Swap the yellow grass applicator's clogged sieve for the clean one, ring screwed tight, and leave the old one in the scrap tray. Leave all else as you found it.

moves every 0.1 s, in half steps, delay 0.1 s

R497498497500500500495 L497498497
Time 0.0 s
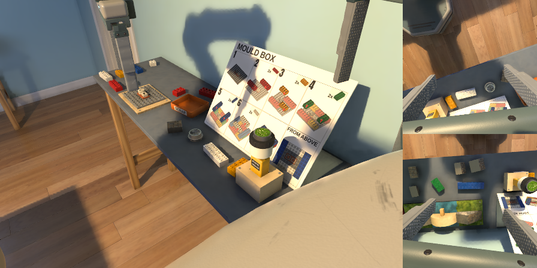C536 R563555339500600500461500592128e533518265 L454571406500600500461500592128e371493422

R494500502500502500500
R487500513500506500495e488488514
R479502525500510500500e480480523
R470500537500514500495e474474531
R463504543500518500500
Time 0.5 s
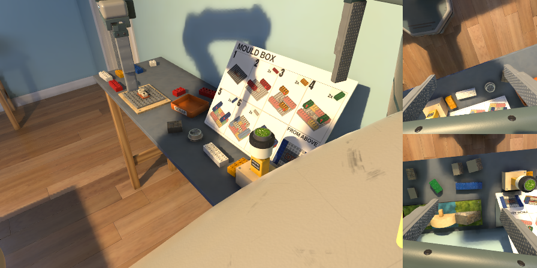C536 R561555342500600500464500593113e531516267 L454571406500600500461500592128e370493422

R456510551502520499495
R454516555502522499500 L500498497
R452518559502524499495
R452524559500526500500
R451528560500528500495
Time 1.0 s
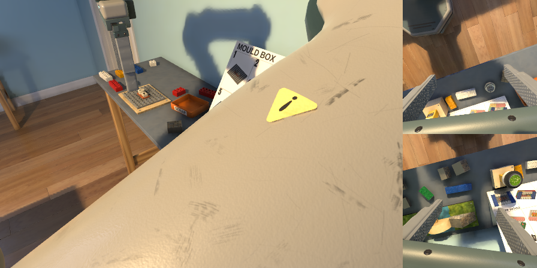C536 R553558353500600500479500598103e527514275 L454571406500600500461500592128e371493422

R452534562501530502500
R454540560501530502495
R455544559500530500500
R455548556502530499495
R457548552502530499500
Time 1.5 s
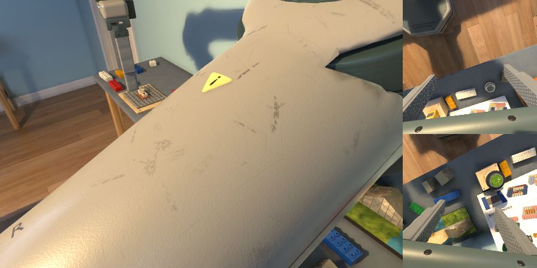C536 R543567368500600499501501600088e521519288 L454571406500600500461500592128e371493422

R459550548502530499495
R463552543500530500500e473526540
R466554538500530500497
R468556531502528499500
R471558528502526499500
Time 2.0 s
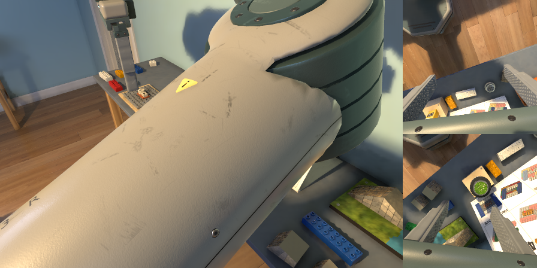C536 R537578377500600499522501598080e517523295 L454571406500600500461500592128e371493422

R476558524503522500500
R479556522501520502500
R481548518501518502500
R483542514500516500500
R489530509
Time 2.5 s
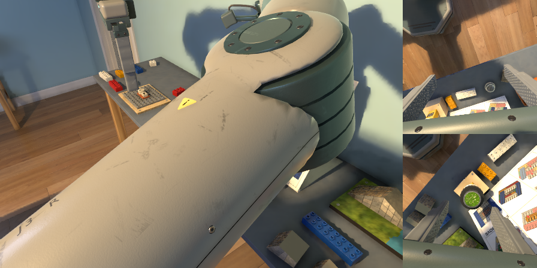C536 R533589382500600500536500593080e516529298 L454571406500600500461500592128e371493422

hold
hold
hold
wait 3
R498498494
R497496493
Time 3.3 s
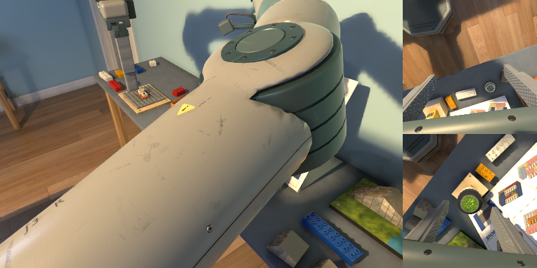C536 R532591383500600500538500593080e516531299 L454571406500600500461500592128e371493422

hold
hold
hold
hold
R499506496500502500503
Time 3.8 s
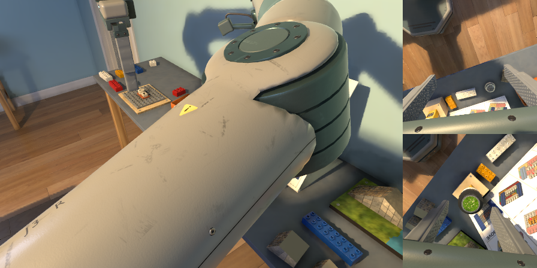C536 R532591382500600500538500593080e516530299 L454571406500600500461500592128e371493422

R497514497500502500495
R499526498
R499534498
R499542498
R499544498502500499495
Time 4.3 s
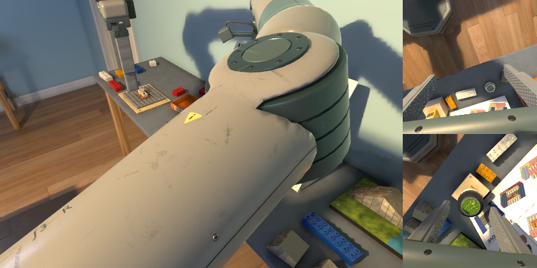C536 R532595383500600499538501592075e517532299 L454571406500600500461500592128e371493422

R499544498
R497540497
R497534497
R497528497
hold
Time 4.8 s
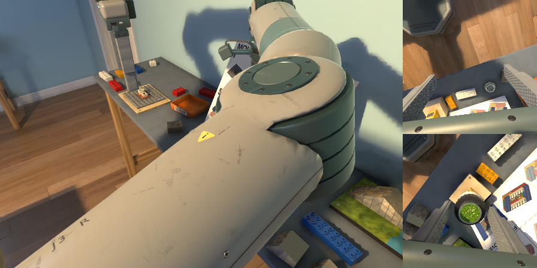C536 R532604383500600500538500592070e519537298 L454571406500600500461500592128e371493422

hold
hold
hold
R495498497500498500495
R492498496500498500490
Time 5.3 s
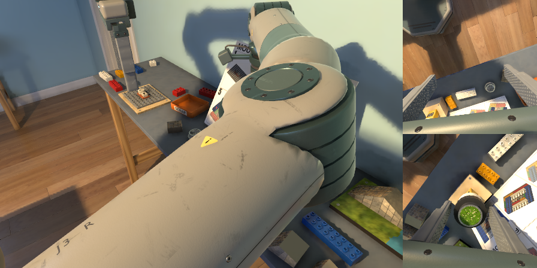C536 R532605383500600500538500592065e519538298 L454571406500600500461500592128e371493422

R492498496
hold
hold
R497498497
R497498497501500502490
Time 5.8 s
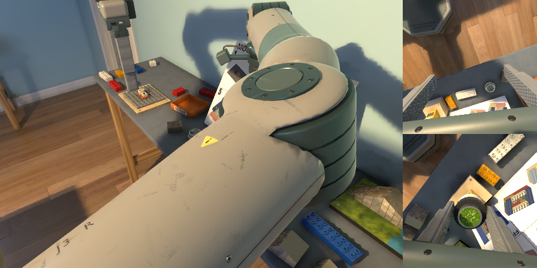C536 R531605383500600500538500593060e519538298 L454571406500600500461500592128e371493422

hold
hold
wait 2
R497498497500502500490
hold
hold
